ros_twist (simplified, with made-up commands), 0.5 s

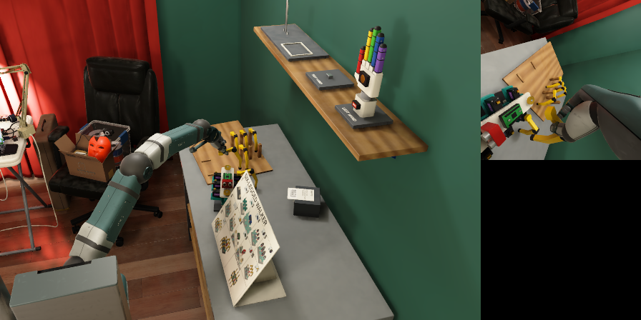R 603 -561 256, -9 -53 -84, 99 -16 0, 0, tips 15 37 124, 16 57 125, 7 45 63. Base. Camera -832 -227 1258, 78 -22 -58, -26 -96 0

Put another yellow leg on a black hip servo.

twist: {linear: {x: -0.014, y: -0.042, z: -0.043}, angular: {x: -0.01, y: -0.01, z: -0.05}}
gripper: {position: 0.000}
thumb: {thumb_x: 0.000, thumb_y: 0.000, thumb_z: 0.000}
index: {index_x: 0.000, index_y: 0.000, index_z: 0.000}
middle: {middle_x: 0.000, middle_y: 0.000, middle_z: 0.000}
cmd_vel: {linear: {x: 0.000, y: 0.000}, angular: {z: 0.000}}
